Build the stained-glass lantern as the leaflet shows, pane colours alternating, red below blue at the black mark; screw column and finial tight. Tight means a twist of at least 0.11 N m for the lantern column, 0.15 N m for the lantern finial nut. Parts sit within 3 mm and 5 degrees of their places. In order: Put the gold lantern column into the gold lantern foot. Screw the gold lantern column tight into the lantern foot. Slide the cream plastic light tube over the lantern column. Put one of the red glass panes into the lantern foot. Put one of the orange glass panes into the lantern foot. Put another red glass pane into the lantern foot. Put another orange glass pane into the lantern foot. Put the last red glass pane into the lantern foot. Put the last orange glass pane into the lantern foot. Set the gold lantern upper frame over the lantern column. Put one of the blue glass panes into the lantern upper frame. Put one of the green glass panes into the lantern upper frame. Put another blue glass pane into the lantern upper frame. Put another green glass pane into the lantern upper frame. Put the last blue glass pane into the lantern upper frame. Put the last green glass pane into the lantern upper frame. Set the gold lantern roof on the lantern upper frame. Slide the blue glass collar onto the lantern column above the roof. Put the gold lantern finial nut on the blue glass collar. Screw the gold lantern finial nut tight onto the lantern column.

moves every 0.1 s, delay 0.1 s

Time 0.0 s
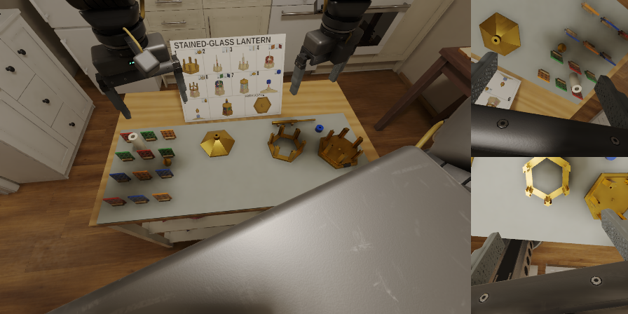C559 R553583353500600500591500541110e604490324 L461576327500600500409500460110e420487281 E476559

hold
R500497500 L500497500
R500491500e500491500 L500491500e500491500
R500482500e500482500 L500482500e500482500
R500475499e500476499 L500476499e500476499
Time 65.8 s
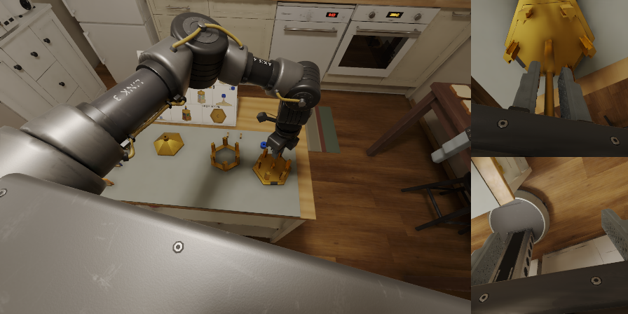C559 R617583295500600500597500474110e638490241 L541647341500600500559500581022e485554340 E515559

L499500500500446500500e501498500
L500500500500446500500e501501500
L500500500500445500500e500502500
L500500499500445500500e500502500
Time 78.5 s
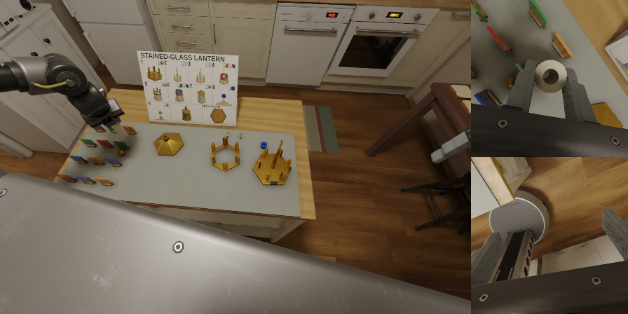C559 R617583295500600500597500474110e638490240 L391641374474588540583500555030e366550314 E515559

L557483489500514500500e518489520
L557483489499514500500
L557484490499515500500
L557484490499516500500
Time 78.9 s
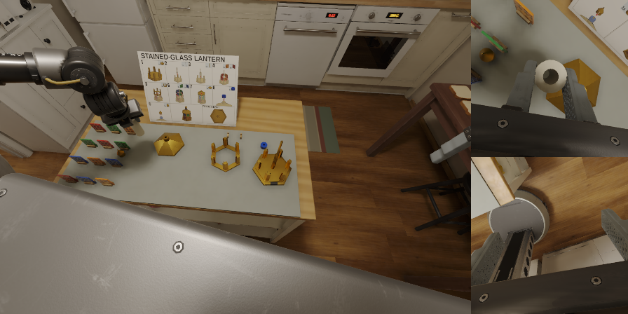C559 R617584295500600500597500474110e638490241 L414634370482588544593500537030e374546323 E515559

L556484489500516500500
L556484489500515499500e534486527
L557485488500516499500e542475528
L557485488500516500500e546473527
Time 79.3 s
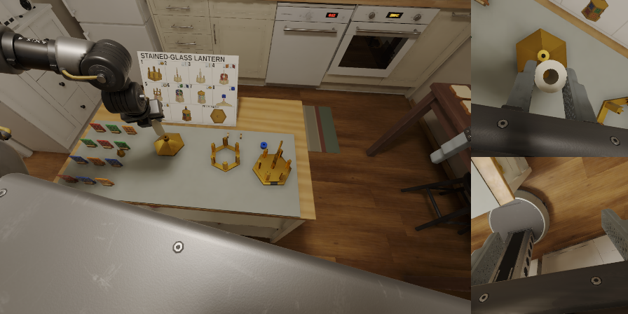C559 R617583295500600500597500474110e638490241 L438628365494588547599500514030e389539334 E515559

L556485488499516500500
L557485488499516500500e547479520
L557485489500516500500e550473517
L557485488500516500500e550477514
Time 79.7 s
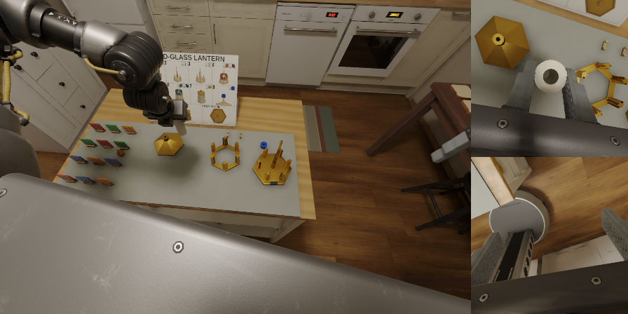C559 R617583295500600500597500474110e638489240 L461621360504588547600500492030e409529343 E515559

L557485487500516500500e546485511
L556485487500516500500e543488508
L556486488500515500500e543487505
L557486488500515499500e543488502
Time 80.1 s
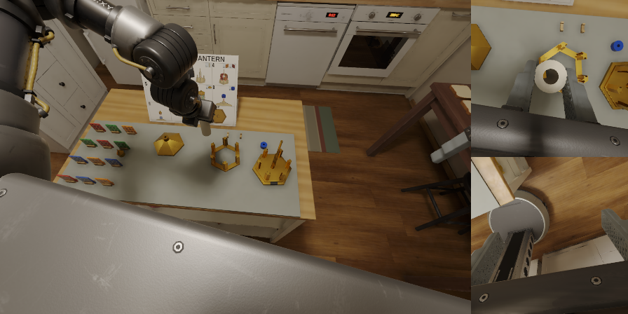C559 R617583295500600500597500474110e638490240 L484615355514588545595500470030e428523346 E515559

L557487487500515499500e543489500
L557487487500514500500
L556487487500513500500
L556487487500513500500
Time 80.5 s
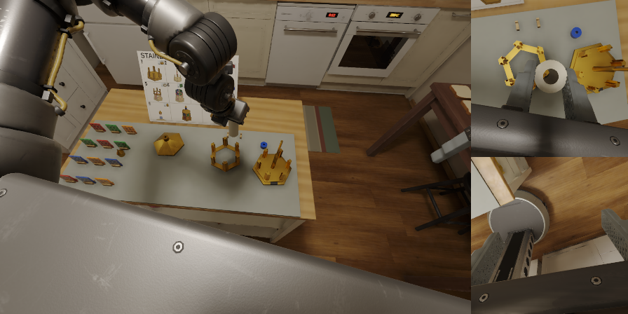C559 R617583295500600500597500474110e638490240 L511609349523588541586501449030e446519346 E515559

L556488488500512499500
L556490488500511499500
L555492488500510499500e539497491
L546496489500508500500
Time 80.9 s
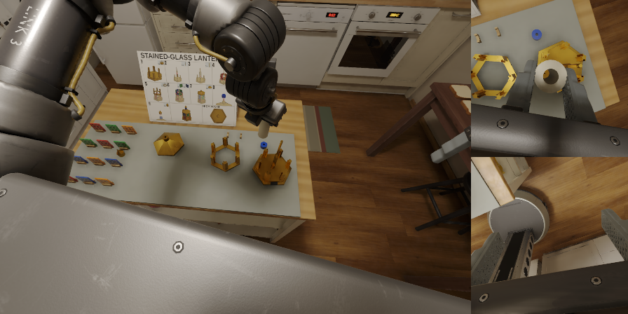C559 R617583295500600500597500474110e638489240 L531606344529588537578500438030e463518343 E515559

L536499491500506500500
L520504495500504499500
L507508498
L500507500
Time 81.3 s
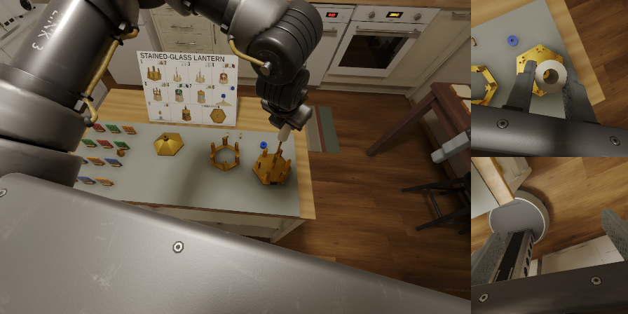C559 R617583295500600500597500474110e637489241 L541607342532588535574500433030e470520342 E515559

hold
hold
hold
hold
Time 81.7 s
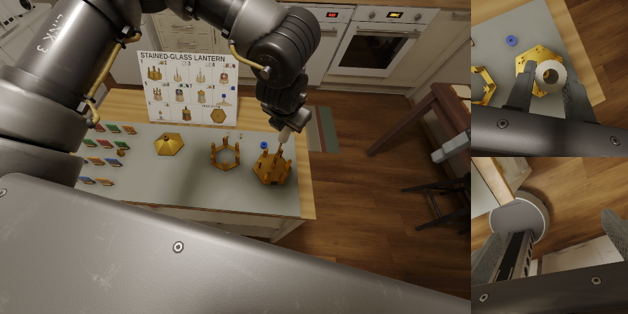C559 R617583295500600500597500474110e638489240 L541608342532588535574500433030e470520342 E515559

hold
L499501501
L499504501
L499505500
